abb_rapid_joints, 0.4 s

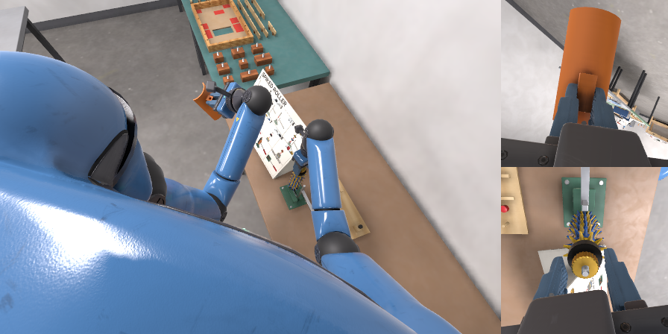R joints -33 25 80 0 -105 151, 500 57 1013, 0 0 -100, -88 47 0, 44. L joints 2 8 121 -57 -103 -106, 470 408 1200, 14 82 -56, -95 -5 -32, 17. Torso joints 842. Base. Camera 85 33 1747, 39 23 -89, 51 -86 0
T_ROB_R: MoveAbsJ [-32.8,24.6,80.1,0.2,-104.8,150.9], vmax, fine, tool0;
T_ROB_R: g_MoveTo 44.1;
T_ROB_L: MoveAbsJ [1.5,8.5,120.8,-56.9,-103.2,-106.4], vmax, fine, tool0;
T_ROB_L: g_MoveTo 17.5;
Set_torso [841.9];
Set_base [0.0,0.0,0.0];

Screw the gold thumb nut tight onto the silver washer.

T_ROB_R: MoveAbsJ [-32.9,24.6,80.2,0.2,-105.0,127.9], vmax, fine, tool0;
T_ROB_L: g_MoveTo 9.7;
Set_base [0.0,-0.1,0.0];
